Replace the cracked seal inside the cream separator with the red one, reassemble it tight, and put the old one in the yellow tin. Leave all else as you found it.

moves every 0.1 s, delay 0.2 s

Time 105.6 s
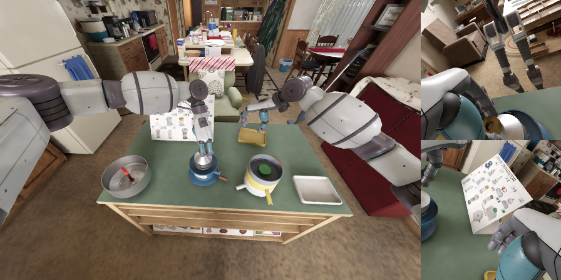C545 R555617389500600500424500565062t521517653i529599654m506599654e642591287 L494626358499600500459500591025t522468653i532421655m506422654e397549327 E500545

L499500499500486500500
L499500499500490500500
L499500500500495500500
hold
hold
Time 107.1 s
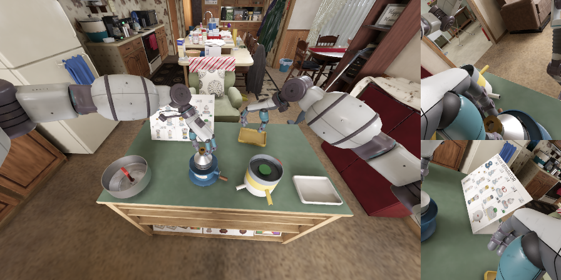C545 R555617389500600500424500565062t521517653i529599654m506599654e642591287 L494626357500600500411500545025t523467653i531421655m506423653e379545316 E500545

L499499498500480500500
L499499499500480500500
L500499498501480499500e489486491
L500499498501480499500e492482492
L500499498500480500500
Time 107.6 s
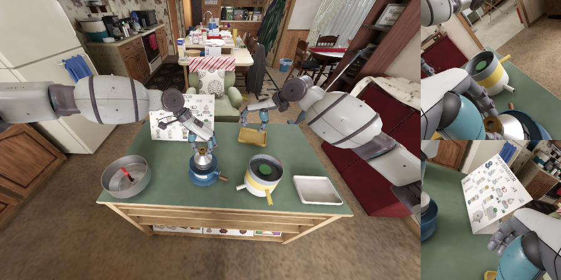C545 R555617389500600500424500565062t521517653i529599654m506599654e642591287 L494626357500600499401500512025t523467653i531421655m506423653e373540312 E500545

L500500499500480500500
L500500498500480500500
L500500498501480500500e500477497
L500500498500481500500e503476498
L500499498500481500500e503481499
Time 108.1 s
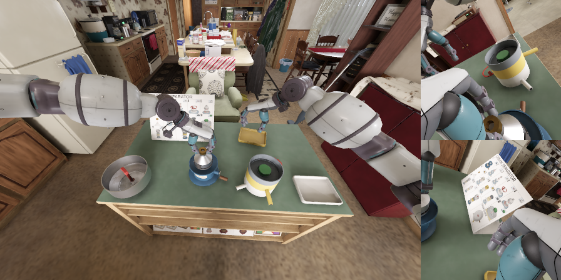C545 R555617389500600500424500565062t521517653i529599654m506599654e642591287 L494626357500600500403500477025t523467653i531421655m506423653e372531309 E500545

L500499498500480501500
R499503498500500500500 L500501498500480501500t504465487i498525491m501508497
L500499499501480501500
L500500499501480500500
L500500499500480500500
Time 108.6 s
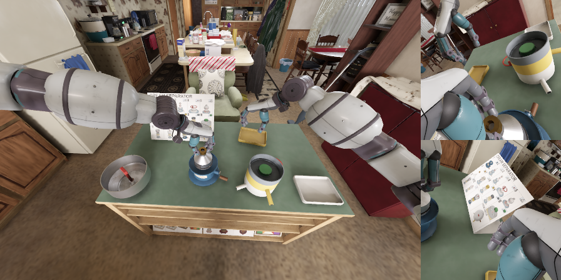C545 R555615388500600500424499565062t521517653i529599654m506599654e642590286 L494625357500600499416500446025t523467653i531421655m506423653e372526308 E500545

L500500500500480500500e501511502
L500500500500480501500
R501500500 L500500499500480501500
L500500499500480501500
L501499499501480501500
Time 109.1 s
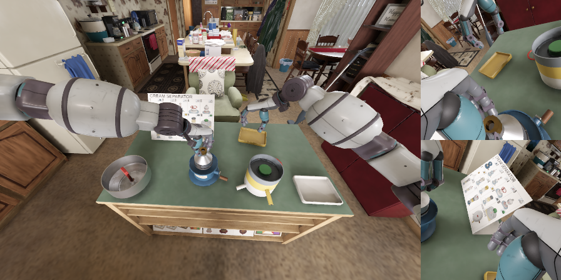C545 R555616389500600500424499565062t521517653i529599654m506599654e642591287 L495626357501600500439500421025t523467653i531420655m506422654e372534310 E500545

L501499499501480501500e512505510
L501500499500480501500e514503511
L501500500500480501500e515502512
L501500500500480501500e516504513
L501500500500480501500e517503513
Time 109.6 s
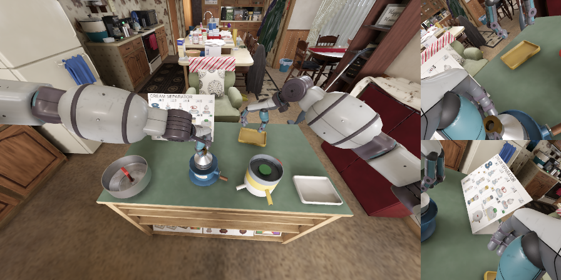C545 R556617389500600500424500565062t521517653i529599654m506599654e642591287 L495626358501600500469500405025t523467653i531420655m506422654e377538314 E500545

L500500500499480501500e518503513
L501500500499480501500e520502514
L501500499500480501500e520504514
L501499499500480501500e521503513
L501499499500480501500e521503513
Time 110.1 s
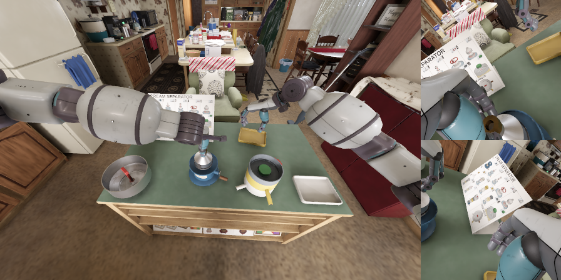C545 R556617389500600500424500565062t521517653i529599654m506599654e643591286 L495626358501600500503500400025t523467653i531420655m506422654e385539320 E500545

L501499499499480501500e522504513
L501499499499480501500e521505512
L501499499499480501500e521505511
L501499499500480501500e521505511
L501499499500480501500e520506510
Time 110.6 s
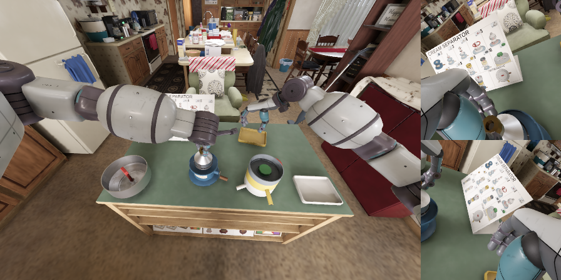C545 R556617389500600500424500565062t521517653i529599654m506599654e643590286 L495626358501600500537500407025t523467653i531420655m506422654e394541325 E500545

L501499499499480501500e520505509
L501499500499480500500e521497509
L501500500499481500500e522489510
L501499500500484501500e520486508
L501499499499488501500e516488505
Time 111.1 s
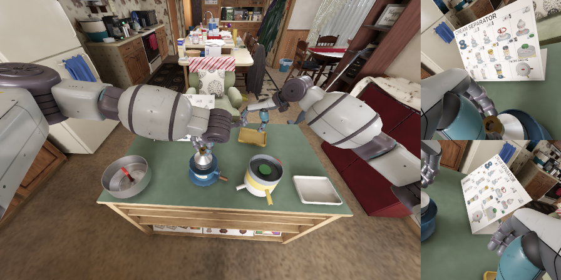C545 R556617389500600500424500565062t521517653i529599654m506599654e643591287 L495626358501600500566500425025t523467653i531420655m506422654e403542329 E500545

L501499500499493500500e509493503
hold
hold
L501499499
hold
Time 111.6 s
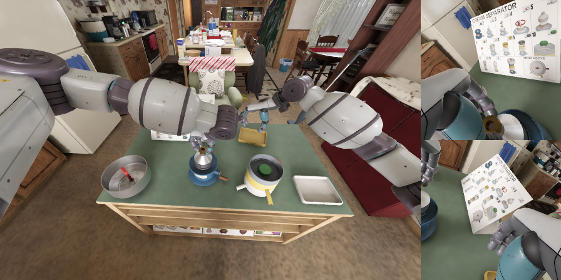C545 R555616388500600500424500565062t521517653i529599654m506599654e643590286 L495625358500600500576500436025t523467653i531420655m506422654e407538331 E500545

Lt502482495i498514496m501505498
Lt500501500i500501500m500501500
Li500499500m500499500
hold
R500500500 Lt500500499i500500499m500499500
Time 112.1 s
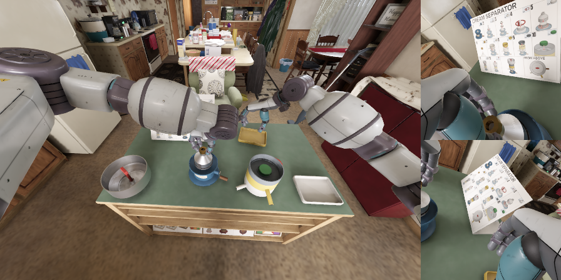C545 R556616389500600500424500565062t521517653i529599654m506599654e643590286 L495625358500600500576500435029t522469653i531418656m506421654e407538331 E500545

Lt500501500i500500499
Lt500505500i500496500m500495500
Lt500507501i499491500m500490500
Lt499509500i499487499m500485499
Lt499510500i499488499m500486499
Lm500491500
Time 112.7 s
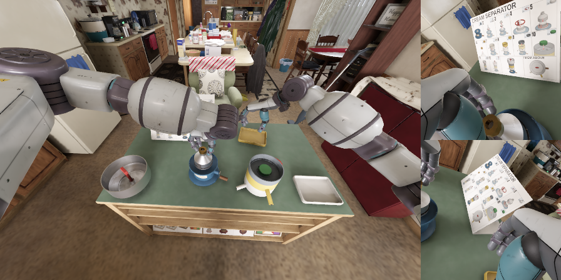C545 R555616389500600500424500565062t521517653i529599654m506599654e643591286 L495625358500600500576500435045t522475653i530409655m506410654e407538331 E500545

Li500497500m500497500
Lm500500501
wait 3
L500500500500509500500
L500500500500519500500
L499500500500531500500e477487489
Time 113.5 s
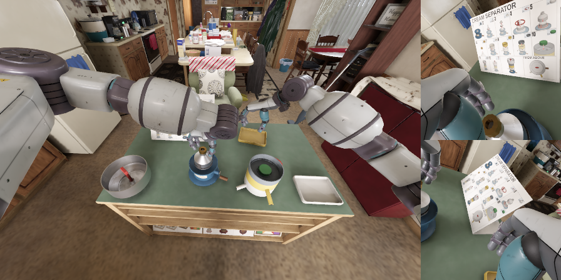C545 R555616389500600500424500565062t521517653i529599654m506599654e643591286 L495625358500600500576500435060t521482653i530402654m506402655e406538330 E500545

L499499499500539500500e468485484
L499499499501544499500e461486479
L499499499501545499500e457490475
L499500500500545499500e456492473
L499499500500545499500e458492472
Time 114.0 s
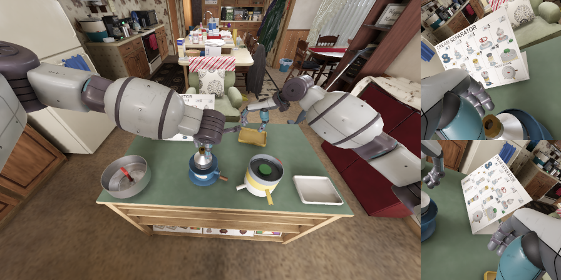C545 R555616389499600500424499565062t521517653i529599654m506599654e642591286 L495625358499600500526500403060t521482653i530402654m506402655e392532323 E500545

L499501499499545498500e461493473
L499500499500545498500e467491475
L499499499499544498500e476485479
L499499499499542498500e489477486
L499499501499534498500e498473492
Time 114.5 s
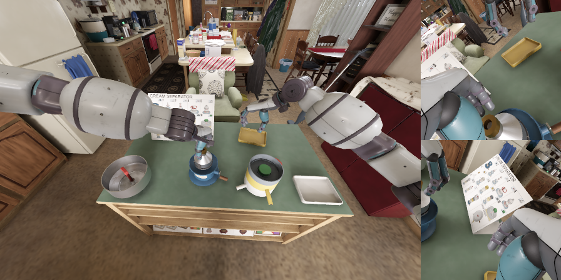C545 R555617389500600500424500565062t521517653i529599654m506599654e643591286 L495626357498600500450499413060t521482653i530402654m506402655e376526312 E500545

L500500501500526498500e504475497
L501496502500521498500e511473500
L499501500499520499500e512479503
L499497503500520500500e504494501
L500501501499520500500e493520501
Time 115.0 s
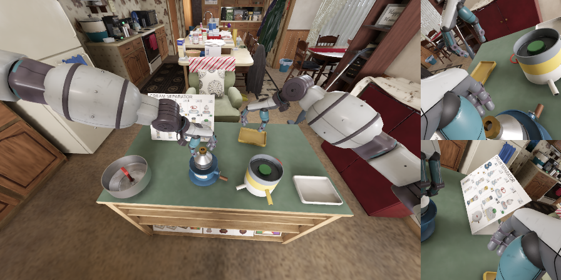C545 R555617389500600500424500565062t521517653i529599654m506599654e642591287 L494627357500600500414500449060t521482653i530402654m506402655e378514310 E500545

L500498502500520500500e485538499
L499500501499521499500e484548499
L499501501499522500500e487549500
L499499501500526500500
L500500500500531500500
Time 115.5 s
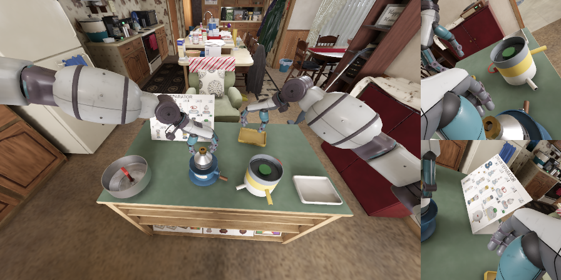C545 R555617389500600500424500565062t521517653i529599654m506599654e643591287 L494626357500600500402500482060t521482653i530402654m506402655e374530310 E500545

L500500501500536500500
L500500501499540500500e522523518
L500500501499543500500e530516522
L500501501500545501500e535510524
L500501501500545501500e539508525
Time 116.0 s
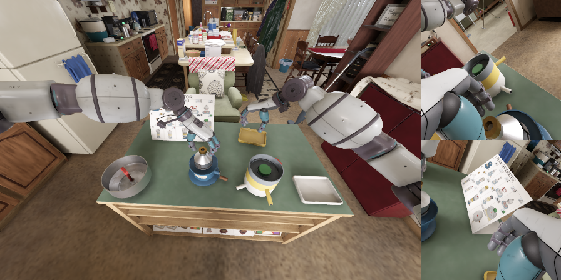C545 R555617389500600500424500565062t521517653i529599654m506599654e643591287 L494626357501600500408500540060t521482653i530402654m506402655e380544317 E500545

L501501501500545501500e542504525
L501500501500545502500e543500524
L501500501500545502500e544498522
L500500502501545502500e544490520
L500499502501545502500e542485517
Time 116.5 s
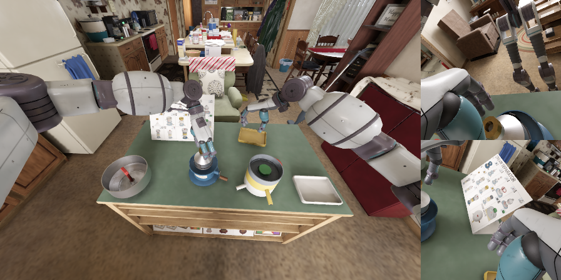C545 R555617389500600500424500565062t521517653i529599654m506599654e642591287 L494626357502600500463501593060t521482653i530402654m506402655e399547327 E500545

L500500501501541503500e536487514
L500500501501533503500e528492510
L500500502501522502500e518494506
L500499501501511502500e510496503
L499501500
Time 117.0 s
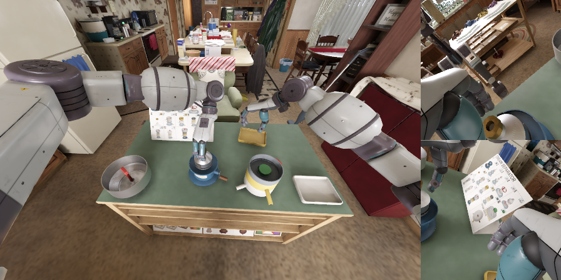C545 R555617389500600500424500565062t521517653i529599654m506599654e642591287 L494626358502600499525501597060t521482653i530402654m506402655e411543333 E500545

hold
hold
Lt500498500i500501500m500502500
Lt500495500i500505500m500505500
Lm500505500
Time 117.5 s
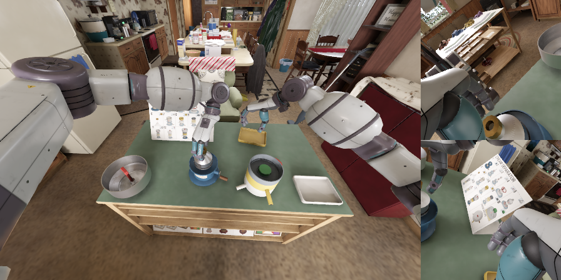C545 R555617389500600500424500565062t521517653i529599654m506599654e642591287 L494626358500600500534500594060t521482653i530402654m506402655e414543333 E500545

Lt500496500i500505500m500505500
Lt500496500i500504500m500505500
Li500504500m500505500
Lt500497500i500504500m500505500
Lt500497500i500504500m500505500
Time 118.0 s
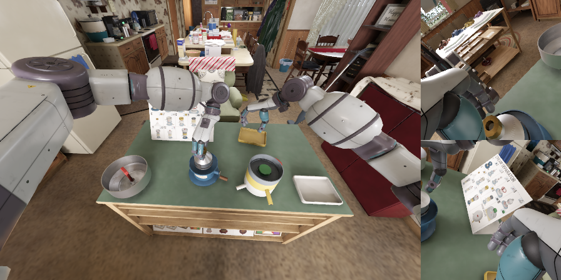C545 R555617389500600500424500565062t521517653i529599654m506599654e642591287 L494626358500600500534500594046t522476653i530409654m506411655e414543333 E500545

Lt500497500i500504500m500505500
Lt500497500i500504500m500505500
Lt500496500i500504500m500505500
Li500504500m500505500
Lt500496500i500504500m500505500
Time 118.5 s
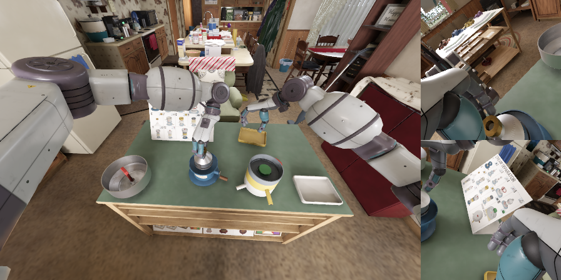C545 R555617389500600500424500565062t521517653i529599654m506599654e642591287 L494626358500600500534500594035t522472653i530415654m506418655e414543333 E500545

Lt500496500i500504500m500501500
Lt499500500i500499500m500501499
Lt500489498i500506498m500505498
Lt502476494i499514496m501509497
Lt503470491i499519494m501511496
Lt502476493i499514496m501509497
Lt502475493i500516496m500510497
L500499500500499500500t502476493
L500499500500495500500
L499500500500490500500
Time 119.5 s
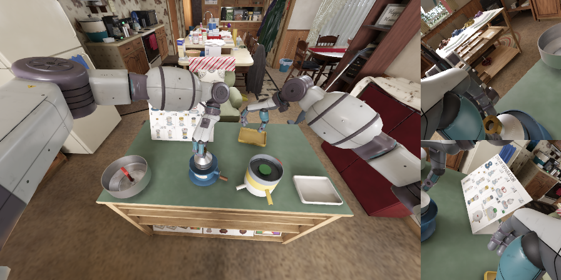C545 R555617389500600500424500565062t521517653i529599654m506599654e642591287 L494626358500600500534500594027t522468653i530419654m505422655e414543333 E500545

L499500500500485500500
L499500500500482499500e487501496
L500500500500480499500t503475493i499515495
L500499499500480500500t504474492i499516495m501510496
L500499499500480500500t504470490i499518493m501511495
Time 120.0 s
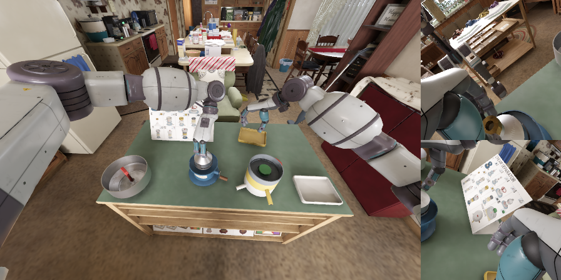C545 R555617389500600500424499565062t521517653i529599654m506599654e642591287 L494626358500600500513500599026t521468653i531420654m505422655e409543332 E500545

L499500499500481499500t504475493i499515495m501509496e483500493
L499500499501481499500t504474492m501510496
L499499500501480500500t505470490i499517494m501511495
L500500500500480500500t505466488i499520493m501512495
L499500500500480499500t505465488i499521493m501513495e482501492
